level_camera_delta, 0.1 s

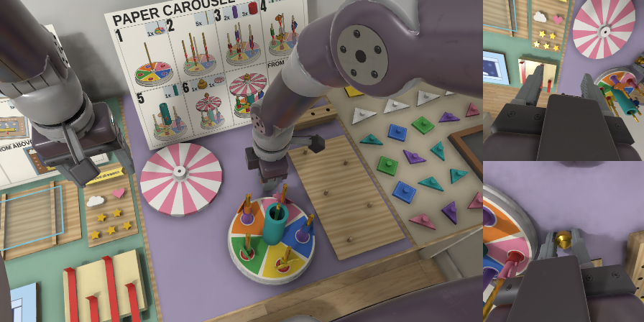R 53 652 350, 0 100 0, -21 0 98, 28. L -218 459 260, 0 100 0, 95 0 31, 66. Base. Camera 1469, 0 86 52, 100 0 0

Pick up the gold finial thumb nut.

R499493500500500500490 L503501503500500500503 B500500500
